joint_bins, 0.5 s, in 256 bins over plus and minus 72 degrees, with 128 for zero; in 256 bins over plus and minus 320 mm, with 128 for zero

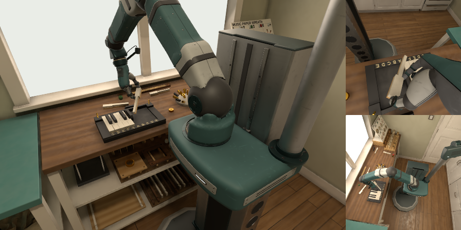R joints 82 42 86 72 -118, 92 -485 153, -53 -8 -85, 62 64 -45, 31, tips 16 15 124, 15 77 125, 7 44 63. Torso joints 648. Base. Camera 378 355 574, -42 -73 -54, -86 50 0

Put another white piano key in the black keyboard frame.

127 117 146 102 175 43 128 128 128 128 128 128 128 128 128 128 128 128 128
